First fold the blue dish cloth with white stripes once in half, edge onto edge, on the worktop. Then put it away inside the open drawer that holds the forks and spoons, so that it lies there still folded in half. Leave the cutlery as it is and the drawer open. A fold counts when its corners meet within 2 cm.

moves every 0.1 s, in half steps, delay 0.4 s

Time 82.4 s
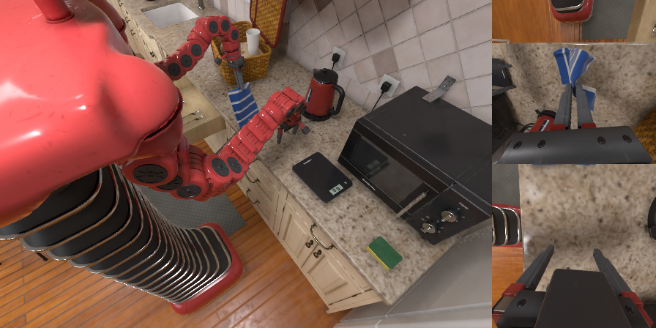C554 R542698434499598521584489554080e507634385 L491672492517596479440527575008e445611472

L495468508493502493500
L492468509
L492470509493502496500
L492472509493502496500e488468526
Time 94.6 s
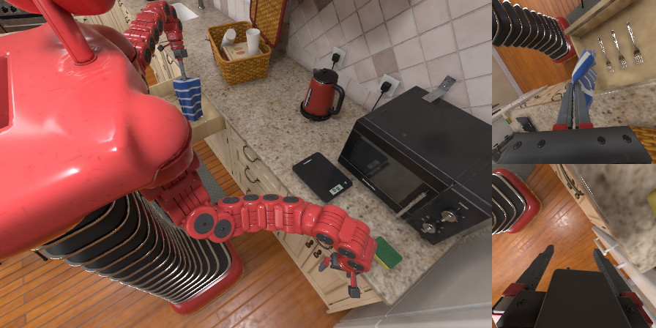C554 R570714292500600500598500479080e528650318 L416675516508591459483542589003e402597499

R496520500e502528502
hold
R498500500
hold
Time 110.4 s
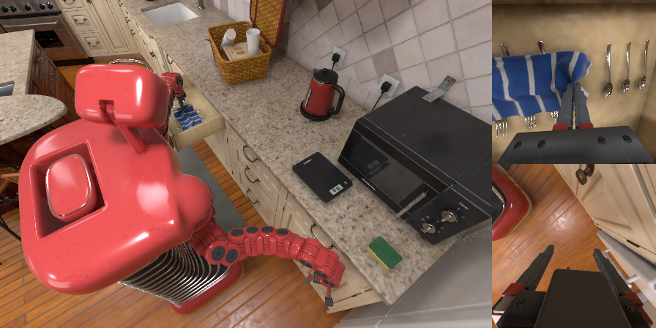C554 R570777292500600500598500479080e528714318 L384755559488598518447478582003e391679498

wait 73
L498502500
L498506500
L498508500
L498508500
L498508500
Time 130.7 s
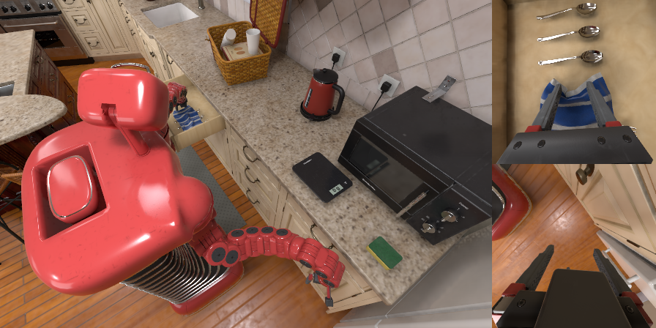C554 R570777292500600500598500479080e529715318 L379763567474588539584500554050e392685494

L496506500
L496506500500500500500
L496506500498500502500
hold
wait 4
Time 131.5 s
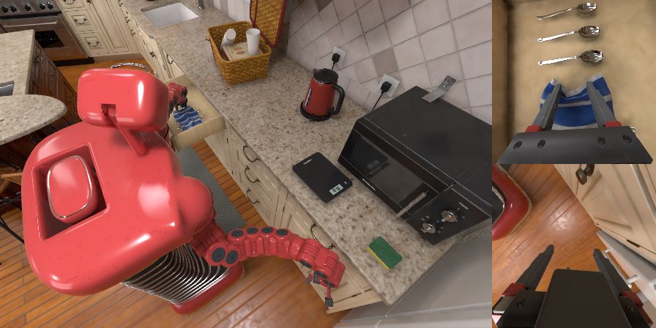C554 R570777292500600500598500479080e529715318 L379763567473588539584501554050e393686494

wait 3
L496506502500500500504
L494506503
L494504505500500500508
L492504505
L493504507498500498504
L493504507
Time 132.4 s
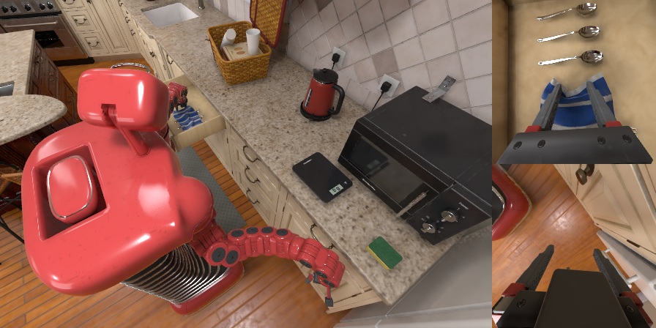C554 R570777292500600500598500479080e528715318 L379763568473588539584502554051e393686494

L493504509500500500503
L493502509
L493502509500500500504
L493502509
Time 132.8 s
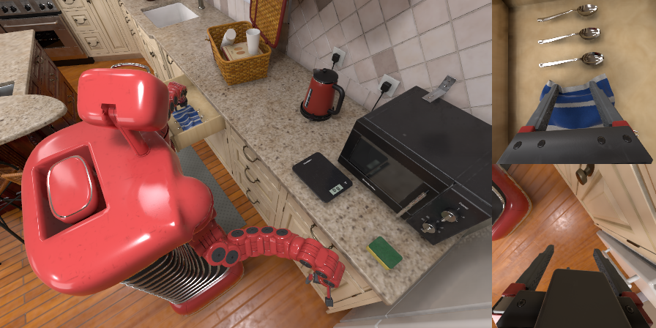C554 R570777292500600500598500479080e528715318 L378763568473588539584502554062e393686495

L493502509500500500504
L493502507
L493502507500500500504
L493502507
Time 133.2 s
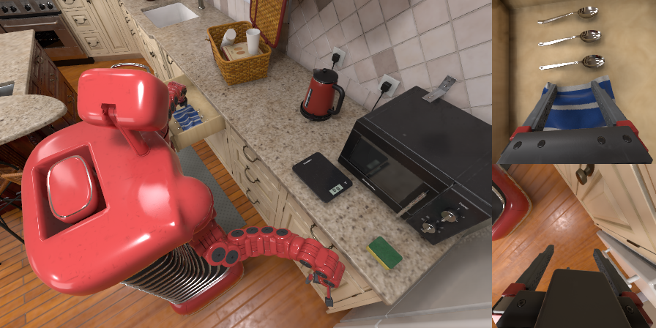C554 R570777292500600500598500479080e529715318 L377763570473588539584502554069e393688496

L491502507500500500504
hold
L494500505
hold
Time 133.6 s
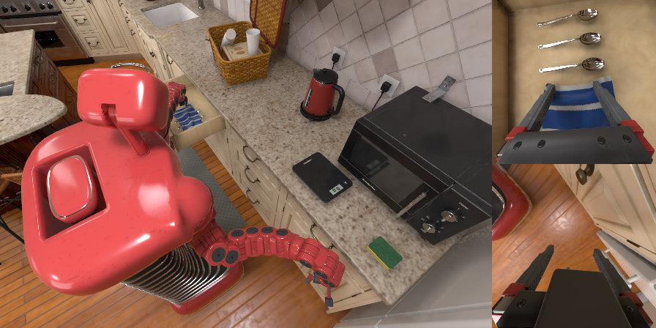C554 R570777292500600500598500479080e528715318 L376763571473588539584502554076e393689497

hold
hold
hold
hold
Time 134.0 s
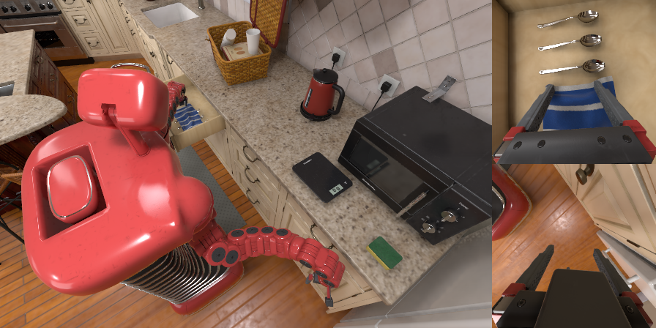C554 R570777292500600500598500479080e529715318 L376763572473588539584502554080e393690497

L498496500
L498492500
L498486498
L500480498
L500476498
L502474496
L500476496
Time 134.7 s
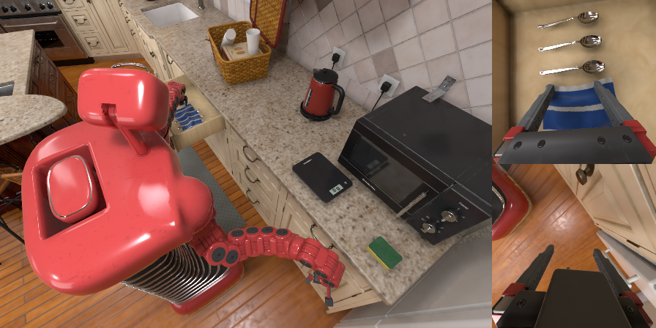C554 R570777292500600500598500479080e529715318 L376763572473588539584502554080e394689497

L500478496
L502480498e500490498
L500484498
L498490498
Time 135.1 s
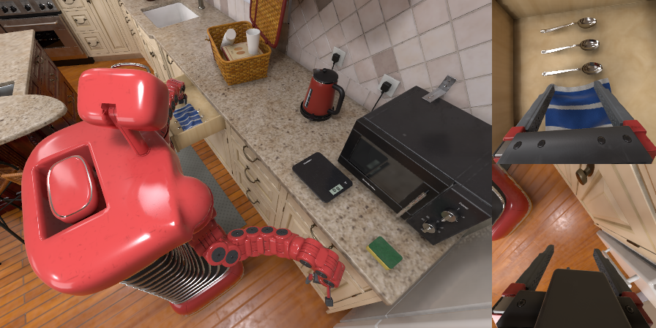C554 R570776292500600500598500479080e529715318 L376759572473588539584502554080e393685497

hold
hold
hold
L504496496498500498500
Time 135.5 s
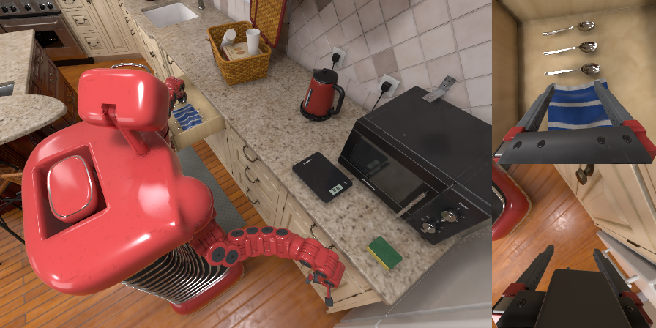C554 R570777292500600500598500479080e529715318 L376756571473588539584502554080e393683496

L507494489498500496500
L512492483495500494500
L516492478493500495500
L519490474491500493500
L523488471489500491500
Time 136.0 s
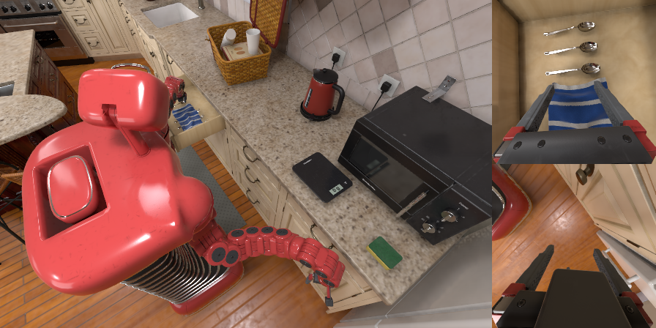C554 R570776292500600500598500479080e529715318 L377755571473589538584502554080e393682496

L523486469489500491500e495496491
Re498492498 L522486467489500491500e494504487
L522488467491500491500
L519488470491500491500
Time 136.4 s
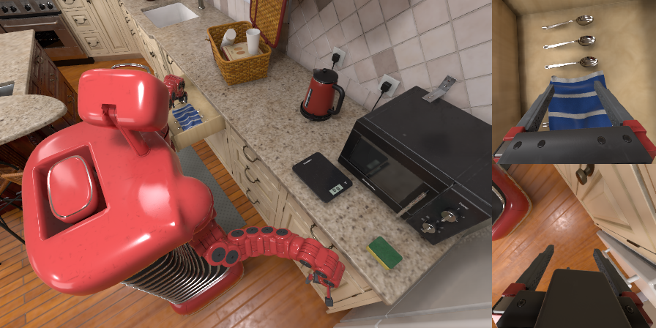C554 R570777292500600500598500479080e529715318 L380753567476591535584501554080e392679495

L515488474491500493500
L512490481493500495500
L509494489496500496500
L504498496
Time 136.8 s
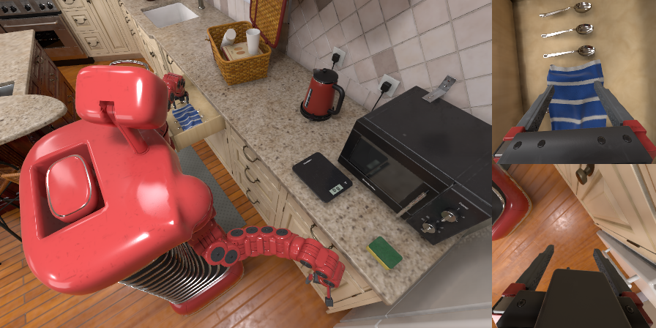C554 R570777292500600500598500479080e528714318 L384751561481593530584500554080e391679493

hold
hold
L500498496500492498500
L501498494500484496500
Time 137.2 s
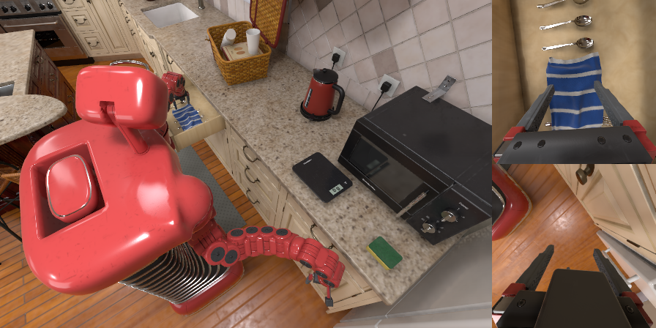C554 R570777292500600500598500479080e528714318 L386749558483595527584500554080e391678491

L501498490499478494500
L501500488499474494500
L502498486499470492500
L503498488499466492500
L505496487499464492500
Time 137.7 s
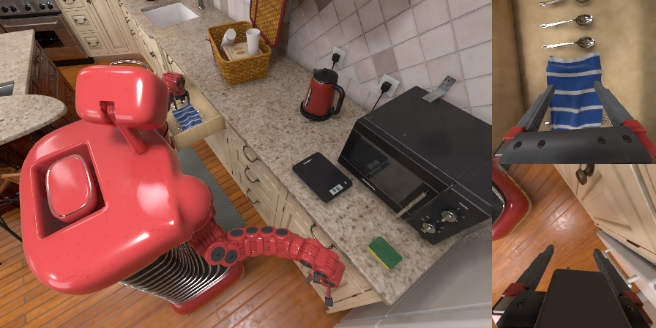C554 R570776292500600500598500479080e528714318 L386749558483595526583499556080e391678491

L505496487499462492500
L504494485499460490500
L504494485501458490500
L504494483499456490500e507504505
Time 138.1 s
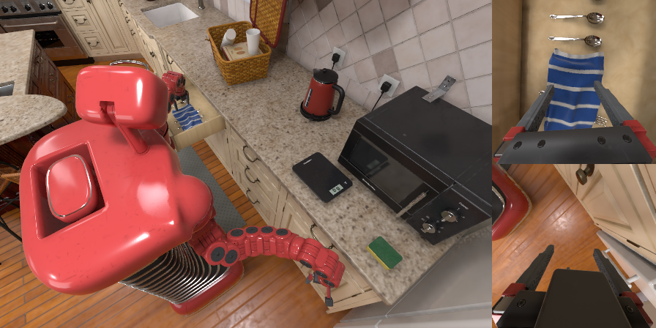C554 R570777292500600500598500479080e528714318 L387749556483596523573496568080e392679491

L504494483499456490500e504490504
Re504502500 L506496483499454490500e496472504
L508494483499454490500e496472504
L506494483501454490500e496476502
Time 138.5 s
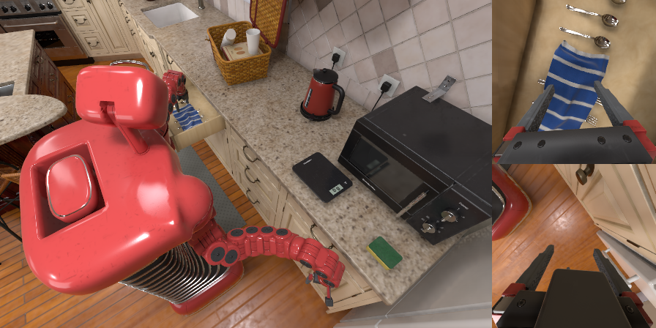C554 R570777292500600500598500479080e528714318 L388748554483597519556493583080e393681492

Re498498498 L506494483501454488500e494478501
L506494483499454488500e494482501
L506498481499454488500e492496501
L506494483499456490500e494492499
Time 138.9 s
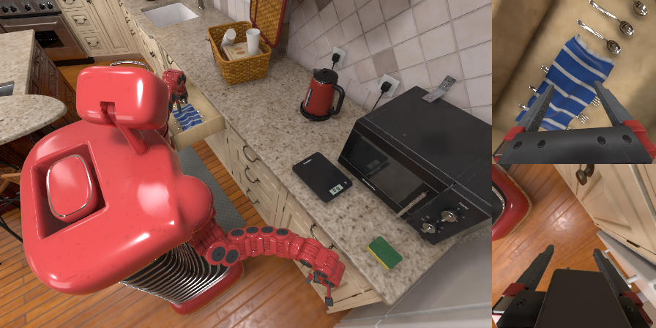C554 R570776292500600500598500479080e528714318 L390747551485598514528490595080e393678492

Re500492498 L504492485499456490500e494482499
Re498496498 L504496483499458490500e492486499
Re500498498 L506496483499460490500e492496497
Re498498498 L506496485501462490500e491492495
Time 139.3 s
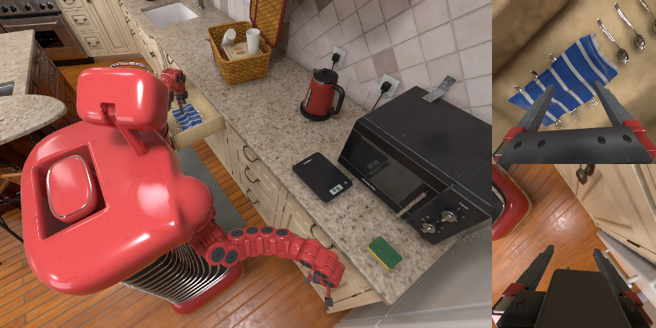C554 R570777292500600500598500479080e528715318 L391746548487599511504489599080e392676492

Re500496498 L506496485499464490500e491484495
L503496488499466492500e492482497
L503496490499468492500
L503498490499472492500
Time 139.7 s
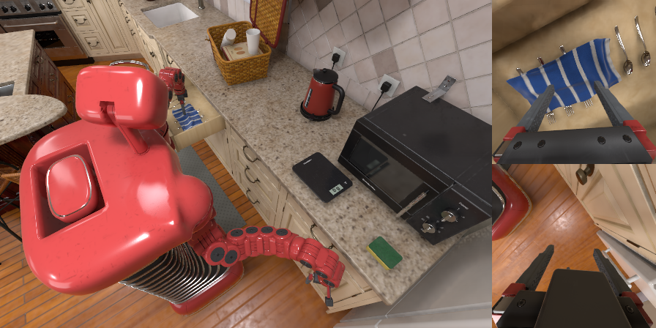C554 R570777292500600500598500479080e528714318 L392745545490599508478490597080e390674491

L501498490499476494500
hold
L500500496500492498500
hold
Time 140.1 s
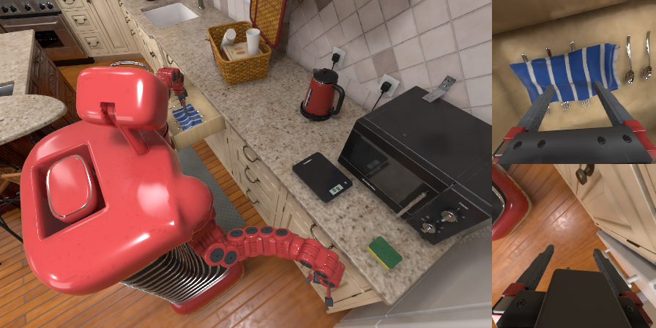C554 R570776292500600500598500479080e528714318 L393744543494600507458491590080e389672490

hold
hold
L496500502500508500492
L494500505500516502484
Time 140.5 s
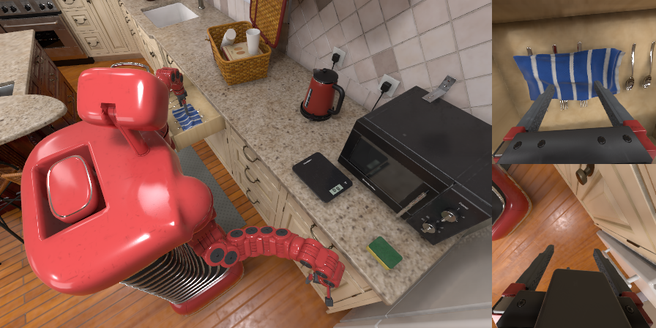C554 R570776292500600500598500479080e528714318 L394744541496600506446493584080e388673489

L495498507500524502500
L495498509498528504490
L495500511498530504500
L495502511499534506492
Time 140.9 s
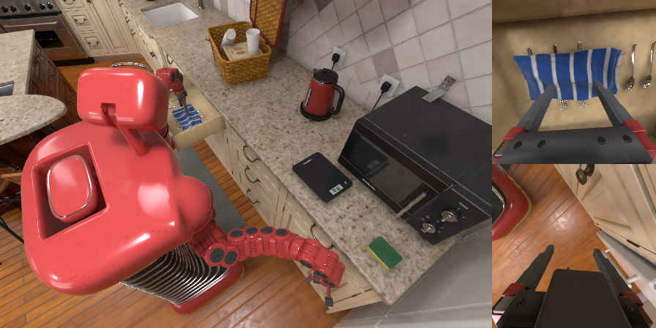C554 R570777292500600500598500479080e528714318 L394744541496600506446493584080e387673489

L491502511501536506500
L493502513501538506494
L492500515501540506500e509508509
Re498500500 L494502517501542506500e509516509
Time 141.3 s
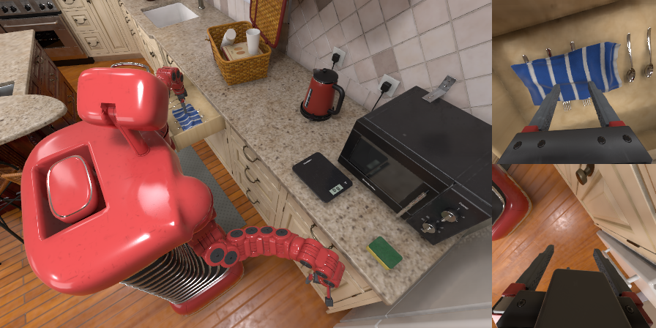C554 R570777292500600500598500479080e528714318 L393744543495600506462493592049e388672490

L492504517499544506500e507514509
L492508515499544506500
L492508515499546508500
L490508517501546508500
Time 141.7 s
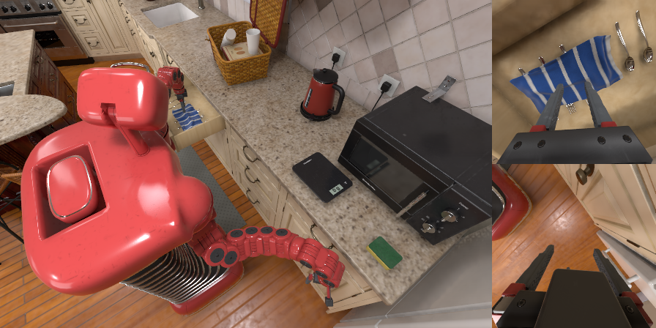C554 R570776292500600500598500479080e528714318 L392745545493600507481492598042e389671492

L492508517501546508500e509518505
L492510515501546506500e504526504
Re500502500 L494512515499546506500e504522504
L492512515499546506500
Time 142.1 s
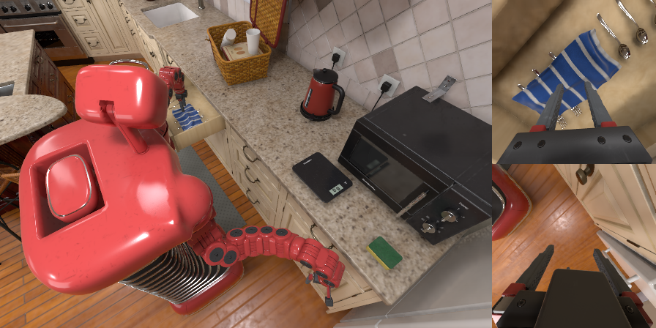C554 R570776292500600500598500479080e528713318 L391745548491599508507492599042e391673493

L489516513499546508500
L489516513501544508500
L491518513501542506500
L494518515501540506500
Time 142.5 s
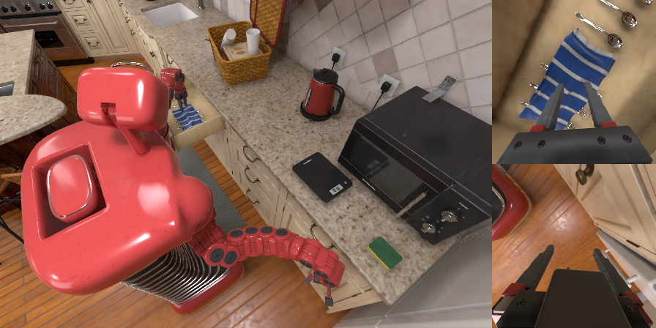C554 R570776292500600500598500479080e528714318 L391747550490599511534493594042e392675494

L493520513501538506500
L495520513501538506500
L493520511500534504500
L493520511500532504500
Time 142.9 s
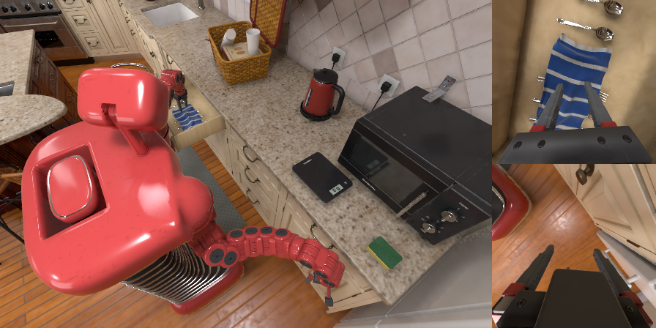C554 R570777292500600500598500479080e528714318 L389750553489598514560496580042e392675495

L495520509500528504500
L495520509500524504500
L497522506500516502500
L498524504
